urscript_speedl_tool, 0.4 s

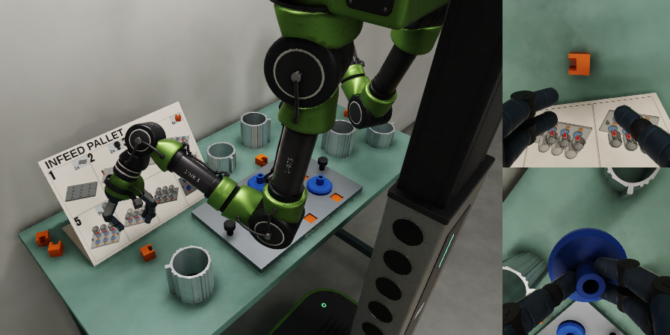R 177 637 1324, -6 100 5, 100 6 7, 12, tips 0 -14 144, 12 16 146, -12 15 146. L -299 741 718, 0 100 -1, -85 -1 -53, 49, tips 0 33 145, 12 -33 146, -12 -33 146. Base. Camera 864, 0 62 78, 100 0 0

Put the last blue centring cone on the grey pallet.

speedl(in_tool([-0.127, -0.248, 0.006, -0.09, -0.11, -0.44]), a=5) # right
rq_move(255) # right
set_thumb([0.000, 0.000, 0.000]) # right
set_index([0.000, 0.000, 0.000]) # right
set_middle([0.000, 0.000, 0.000]) # right
speedl(in_tool([-0.001, 0.000, 0.000, 0.00, 0.00, 0.00]), a=5) # left
rq_move(156) # left
set_thumb([0.000, 0.000, 0.000]) # left
set_index([0.000, 0.000, 0.000]) # left
set_middle([0.000, 0.000, 0.000]) # left
set_base([0.000, 0.000, 0.000])
